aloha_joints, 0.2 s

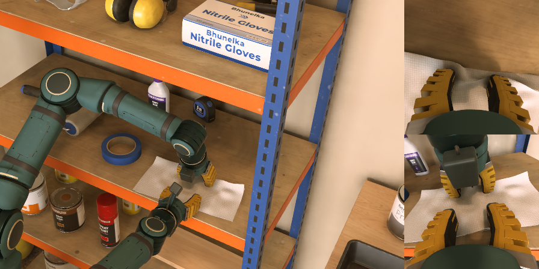R joints -29 83 49 73 36 4 76, 369 519 968, -10 96 -25, 99 10 0, 45. L joints 105 39 91 103 -80 81 -83, 361 609 965, -3 34 -94, 99 10 0, 49. Torso joints 10. Camera 859 -380 2006, -35 70 -63, 88 47 4
[1.836, 0.689, 1.593, 1.789, -1.405, 1.417, -1.456, 0.56, -0.507, 1.451, 0.862, 1.271, 0.624, 0.070, 1.327, 0.52, 0.010]

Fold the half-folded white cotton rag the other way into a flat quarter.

[1.835, 0.691, 1.589, 1.793, -1.408, 1.413, -1.452, 0.45, -0.512, 1.453, 0.855, 1.264, 0.626, 0.074, 1.330, 0.45, 0.010]
